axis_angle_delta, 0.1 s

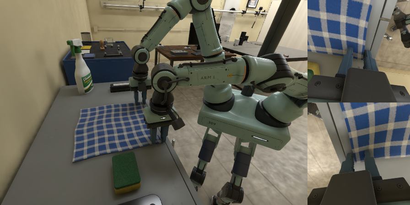R 168 -457 16, 0 0 -100, 71 -71 0, 26. L 341 -274 16, 0 0 -100, -71 71 0, 27. Camera 673 -137 382, -76 -37 -53, -46 89 4

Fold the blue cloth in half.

right position: 0.5 -0.5 -0.1; rotation: 0.92 0.39 0.00 0.5; gripper: 2.1
left position: 0.5 -0.5 -0.1; rotation: 0.75 0.60 -0.28 0.1; gripper: 2.5
